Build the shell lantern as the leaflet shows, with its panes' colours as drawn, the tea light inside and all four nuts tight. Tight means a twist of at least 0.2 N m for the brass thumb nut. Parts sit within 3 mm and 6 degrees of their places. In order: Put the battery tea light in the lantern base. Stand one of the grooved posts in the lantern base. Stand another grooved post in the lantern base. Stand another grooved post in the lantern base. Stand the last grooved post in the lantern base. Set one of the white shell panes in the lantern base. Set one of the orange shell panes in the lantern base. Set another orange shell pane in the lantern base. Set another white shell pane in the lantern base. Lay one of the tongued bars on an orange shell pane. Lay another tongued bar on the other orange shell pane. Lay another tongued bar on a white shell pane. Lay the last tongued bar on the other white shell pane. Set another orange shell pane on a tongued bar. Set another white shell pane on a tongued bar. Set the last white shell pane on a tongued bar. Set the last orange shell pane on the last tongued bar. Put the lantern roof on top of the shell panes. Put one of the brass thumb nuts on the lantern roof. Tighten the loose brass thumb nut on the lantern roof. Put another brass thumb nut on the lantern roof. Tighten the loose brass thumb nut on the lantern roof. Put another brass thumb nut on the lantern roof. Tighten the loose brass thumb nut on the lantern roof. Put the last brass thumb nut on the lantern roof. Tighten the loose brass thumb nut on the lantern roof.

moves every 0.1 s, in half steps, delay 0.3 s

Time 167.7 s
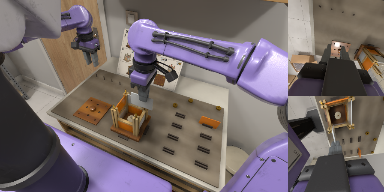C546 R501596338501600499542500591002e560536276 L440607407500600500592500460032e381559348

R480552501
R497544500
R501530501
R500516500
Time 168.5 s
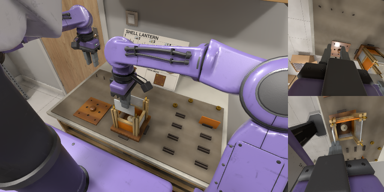C546 R488607339500600500541501591002e550536285 L440607407500600500592500460032e381559348

R503512503500502500500
R501512501
hold
hold
hold
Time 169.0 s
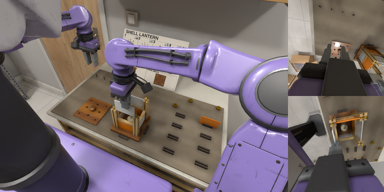C546 R488608339500600499541501591002e550536285 L440607407500600500592500460032e381559348

R500520497e506510508
R500540497
R501560499
R501566501
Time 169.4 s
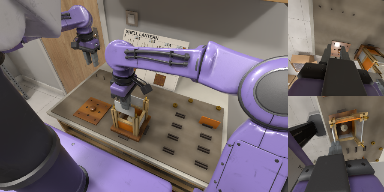C546 R488609339500600500542500591002e550536285 L440607407500600500592500460032e381559348

R501554501
R501536499
hold
hold
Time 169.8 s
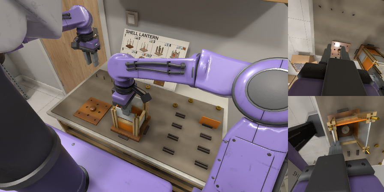C546 R488620339500600499542501591002e550539289 L440607407500600500592500460032e381559348

hold
hold
R501502501500500500522
hold
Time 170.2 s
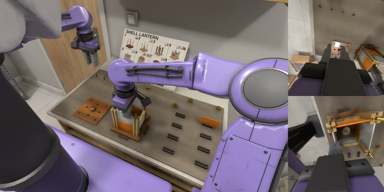C546 R488623339500600500542500591002e550540290 L440607407500600500592500460032e381559348

hold
hold
R499490499
R499472499
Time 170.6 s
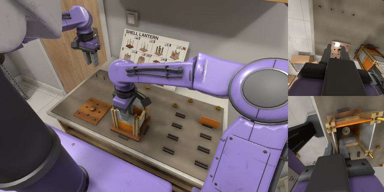C546 R488623339500600500542500591024e550540290 L440607407500600500592500460032e381559348

R500446500
R501424501e503484479
R504422501e506486478
R513440501
R531464504
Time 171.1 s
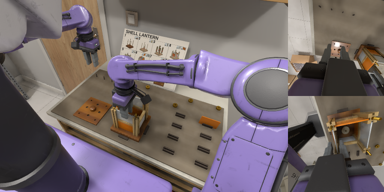C546 R488619339500600500542500591024e550539288 L440607407500600500592500460032e381559348

R558484507
R585496510
R607506511
R619516509e577526472
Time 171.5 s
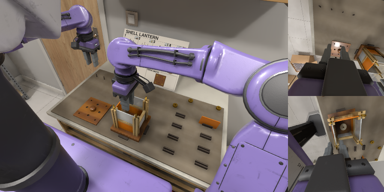C546 R490607340500600500542500591024e552537284 L440607407500600500592500460032e381559348

R622530508e577534472
R621538510e572538474
R619544511e564540474
R618542513e561540474
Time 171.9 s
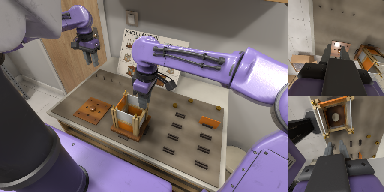C546 R508607342499600500542500591024e563539279 L440607407500600500592500460032e381559348

R618540513e555540475
R618538513e550540475
R618540513e546542477
R618542513e541544478
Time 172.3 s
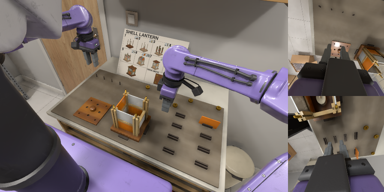C546 R530615344499600500542501591024e576547274 L440607407500600500592500460032e381559348

R618546513e537544480
R620546514e533544484
R619546511e529542486
R617542511e525540490
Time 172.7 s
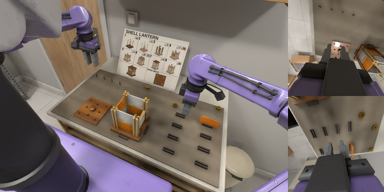C546 R552622346499600500542501591024e585554270 L440607407500600500592500460032e381559348

R614542512e521538495
R595536511e515532498
R568532508
R538522505
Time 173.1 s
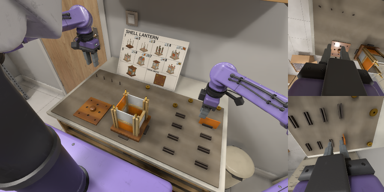C546 R574630348499600499542501591024e591562267 L440607407500600500592500460032e381559348

hold
hold
hold
hold
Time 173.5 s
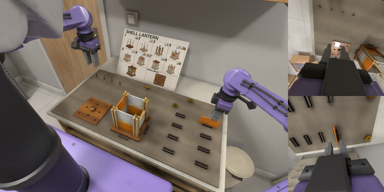C546 R588637350499600499542501591024e593567267 L440607407500600500592500460032e381559348

R500518500
R499536499
R499546499
R500542500
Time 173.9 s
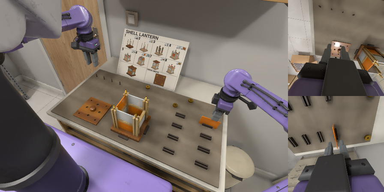C546 R588637350500600500542500591024e593568267 L440607407500600500592500460032e381559348

R500528500
hold
hold
R499498499500500500476
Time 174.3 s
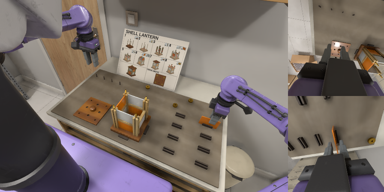C546 R588645350500600499542501591024e594570268 L440607407500600500592500460032e381559348

hold
R500500500
hold
R500496500
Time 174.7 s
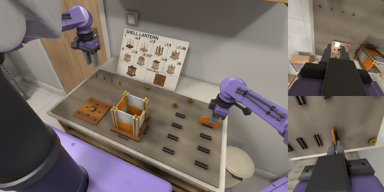C546 R588645350500600500542500591003e594570269 L440607407500600500592500460032e381559348

R500478500
R500456500
R491432498500506500500e495478487
R477420495500512500500e491470489
R456428495500524500500e487464494
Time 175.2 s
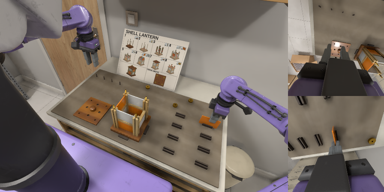C546 R588643350500600500542500591002e594570268 L440607407500600500592500460032e381559348

R435444497500532500500e480458501
R419458497500540500500e476458505
R413460497499544501500e473456508
R415460496499546501500e469454510
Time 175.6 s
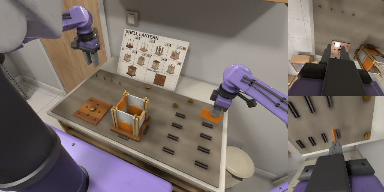C546 R583630349500600500551500586002e592565266 L440607407500600500592500460032e381559348

R415460496499546501500e466452510
R415460493500544500500e462452509
R415460493500544500500e458452508
R416458494500546500500e455452508
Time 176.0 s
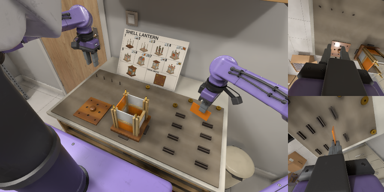C546 R567623349500600500572500569002e587556268 L440607407500600500592500460032e381559348

R415458496499546501500
R412456496500546503500
R411458494501544501500
R408458494500544500500
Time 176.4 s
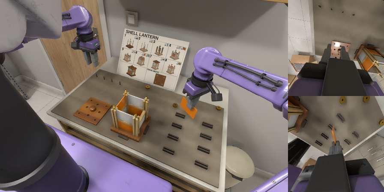C546 R552615347500600500589500545002e580547269 L440607407500600499592500460032e381559348

R409460496500544500500e435460509
R409460496499546501500e435464506
R411460494500546503500e434466505
R411458494500546500500e429466501
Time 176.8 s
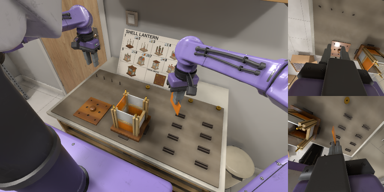C546 R535608347500600500598500518002e569538270 L440607407500600500592500460032e381559348

R411460494500544500500
R410468491500544500500e435476503
R416480491501542501500e452486508
R433500493501534501500e466494510
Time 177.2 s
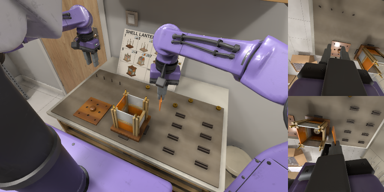C546 R518600346500600500599500488002e556531271 L440607407500600500592500460032e381559348

R453520495500526503500
R473540497499516501500
R487550499
R497544500
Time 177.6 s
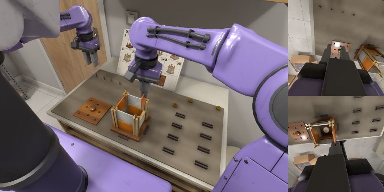C546 R504598344500600500593500464002e546528272 L440607407500600500592500460032e381559348

R500532500
hold
R500506500
hold
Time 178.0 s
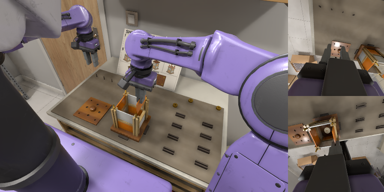C546 R501606344500600500591500459002e543528275 L440607407500600500592500460032e381559348

hold
hold
R501510501
R503518503
hold
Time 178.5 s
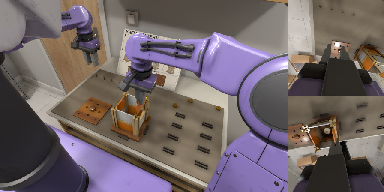C546 R501607344500600500591500459002e543529275 L440607407500600500592500460032e381559348

R500508500
hold
R500500497
hold
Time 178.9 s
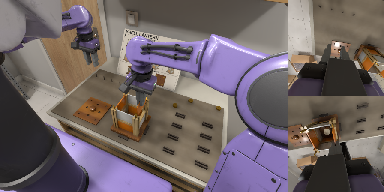C546 R502609345500600500591500459002e543529276 L440607407500600500592500460032e381559348

hold
hold
R500516500
R499536501e503508514
R499556501e502512521
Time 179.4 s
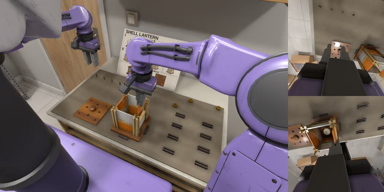C546 R502610344500600500591500459002e543529276 L440607407500600500592500460032e381559348

R499562501e501514523
R500552500
R500534500
R501516499
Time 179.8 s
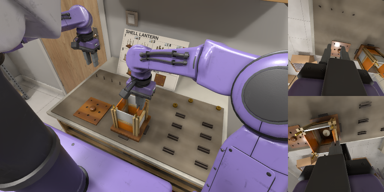C546 R501617345500600500591500459002e543530279 L440607407500600500592500460032e381559348

hold
hold
R500500500
hold
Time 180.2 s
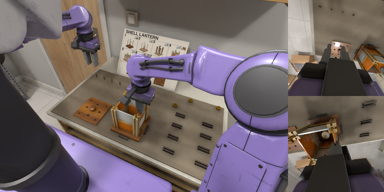C546 R501623345500600500591500459002e543532281 L440607407500600500592500460032e381559348

R500500500500500500522
hold
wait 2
R500496500 L500502497500500500520
R499480499 L501512487
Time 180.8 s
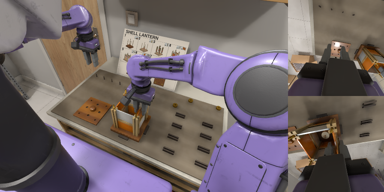C546 R501623345500600500591500459024e543532281 L440607407500600500592500460032e381559348

R499460499 L499526472
R504436498500498500500 L498548452
R514422499500496500500 L495566434
R538434502500486500500 L496578421
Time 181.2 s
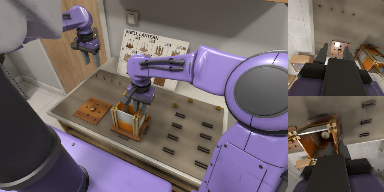C546 R501622345500600500591500459024e543532281 L440608407500600500592500460052e380559348

R563460506500476500500e553506483 L499582415500502500500e448548483
R592484508500466500500e573518488 L499584412
R611496509500460500500e583526486 L499584412
R619502509500456500500e583530483 L497582417
